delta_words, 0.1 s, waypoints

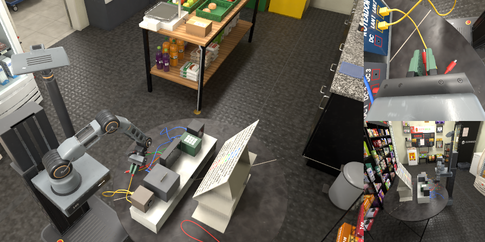R -269 1466 1010, -31 59 -74, -90 7 44, 12. Base. Camera 1535, 1 72 70, 100 -1 0

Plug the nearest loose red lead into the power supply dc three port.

R right 12 up 1 near 2 ccw 16 tipright 2 close 11 B500500500
